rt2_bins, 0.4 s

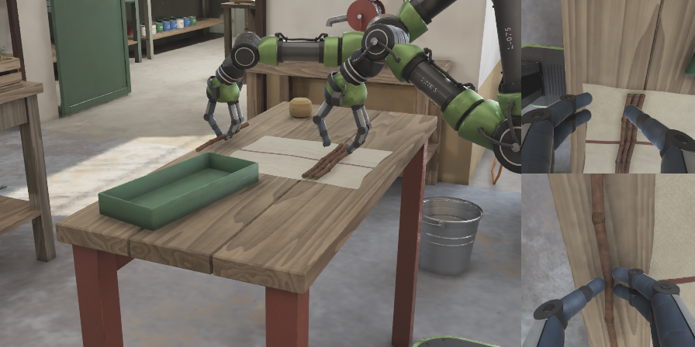R 752 -25 33, 1 0 -100, -100 0 -1, 9, tips 0 -13 144, 12 14 146, -12 14 146. L 366 152 102, 8 -1 -100, 100 0 8, 40, tips 0 29 145, 12 -28 147, -12 -28 146. Base. Camera -87 1468 511, 41 -85 -33, -90 -44 -1

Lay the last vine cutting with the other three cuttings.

0 72 135 144 128 124 128 255 128 128 128 128 128 128 128 128 128 128 128 128 128 128 128 174 128 128 128 128 128 128 128 128 128 128 128 128
